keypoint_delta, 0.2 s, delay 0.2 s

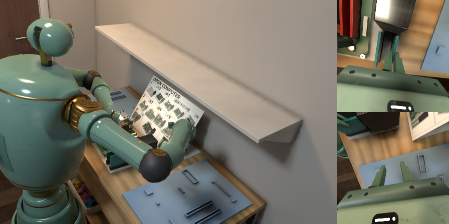R 88 823 941, -19 94 29, 84 0 55, 39. L -116 875 1012, 21 97 13, 54 0 -84, 6. Base. Camera 964, 6 53 85, 99 -11 0

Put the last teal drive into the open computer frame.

R500500500 L500505501496501504502501494 B500500500
